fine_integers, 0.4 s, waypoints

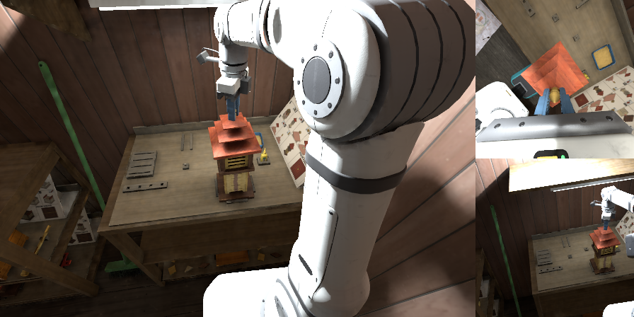R 516 105 373, 0 1 -100, 90 -44 -1, 19. Head -6 46. Camera 3 142 722, 69 -7 -72, -10 -100 0
51560,10469,37305,-26544,-16596,-27,1856,-966,8091

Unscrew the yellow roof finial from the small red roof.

51592,10487,37329,-19649,-24416,-60,1239,-967,8081
